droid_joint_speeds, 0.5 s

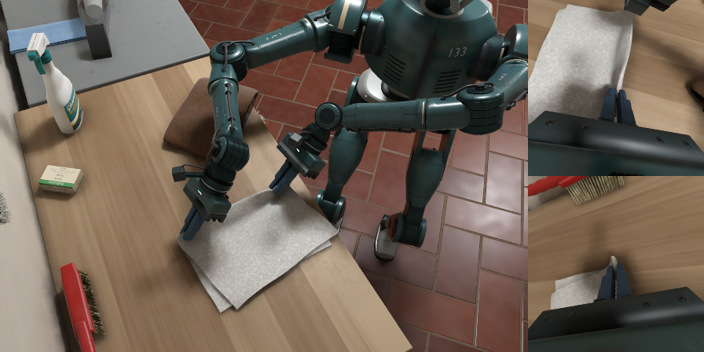R joints 84 50 -81 77 52 -69 -106, 664 -398 44, 59 -29 -76, -61 -77 -18, 5. L joints 106 -18 -110 76 -115 51 -108, 479 -253 40, 59 -39 -71, -62 -78 -8, 6. Torso joints 311. Camera 1099 -91 940, -57 -18 -80, -32 95 2

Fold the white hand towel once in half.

[0.00, 0.00, 0.00, 0.00, 0.00, 0.00, -0.01, 0.68, 0.00, 0.00, 0.00, 0.00, 0.00, 0.00, 0.00, 0.96, 0.000]
